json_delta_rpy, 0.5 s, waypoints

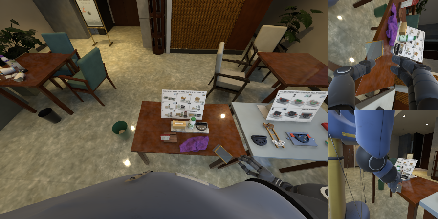R 341 -554 866, 67 55 -49, 43 25 87, 40, tips 0 -32 177, 15 31 178, -15 31 179. Base. Camera 125 -6 1741, 60 5 -80, 8 -100 -1

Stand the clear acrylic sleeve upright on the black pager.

{"arm": {"position": {"x": -7.0, "y": 1.6, "z": -85.3}, "rotation": {"roll": 17.9, "pitch": -26.5, "yaw": 0.3}, "grip": 0.26, "thumb": {"thumb_x": 0.0, "thumb_y": -0.8, "thumb_z": -0.2}, "index": {"index_x": 0.0, "index_y": -0.5, "index_z": 0.0}, "middle": {"middle_x": 0.0, "middle_y": -0.8, "middle_z": -0.6}}}
